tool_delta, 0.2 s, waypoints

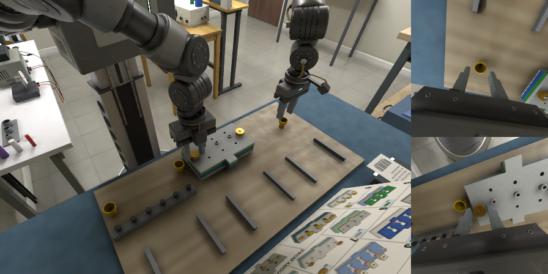R -34 480 415, 0 100 0, 87 0 50, 35. L 269 482 595, 0 100 1, -81 0 -59, 42. Camera 554, 0 71 71, 100 1 0

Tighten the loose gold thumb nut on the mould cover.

R501500500500500501500 L499500500500500501500
